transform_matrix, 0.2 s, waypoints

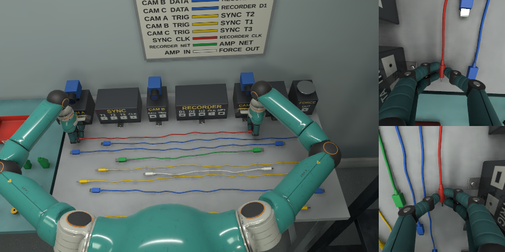R 559 -327 797, -1 0 -100, 100 -2 -1, 6, tips 0 -12 145, 12 11 146, -12 11 146. L 568 377 797, 0 0 -100, -100 1 0, 6, tips 0 12 145, 12 -11 146, -12 -11 146. Base. Camera -201 -72 1913, 58 0 -81, -4 -100 -3
right matrix: 0.017 1.000 -0.007 0.559 1.000 -0.017 -0.003 -0.327 -0.003 -0.007 -1.000 0.797; gripper: 0.006; thumb: 0.000 -0.012 0.145; index: 0.012 0.011 0.146; middle: -0.012 0.011 0.146
left matrix: -0.007 -1.000 0.001 0.568 -1.000 0.007 0.000 0.377 0.000 -0.001 -1.000 0.797; gripper: 0.006; thumb: 0.000 0.012 0.145; index: 0.012 -0.011 0.146; middle: -0.012 -0.011 0.146
base: 0.000 0.000 0.000

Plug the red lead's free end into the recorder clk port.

right matrix: 0.018 1.000 -0.007 0.560 1.000 -0.018 -0.002 -0.326 -0.003 -0.007 -1.000 0.813; gripper: 0.000; thumb: 0.000 -0.002 0.140; index: 0.012 0.004 0.144; middle: -0.012 0.003 0.143
left matrix: -0.007 -1.000 0.002 0.569 -1.000 0.007 0.000 0.375 0.000 -0.002 -1.000 0.812; gripper: 0.000; thumb: 0.000 0.003 0.142; index: 0.012 -0.003 0.143; middle: -0.012 -0.003 0.143
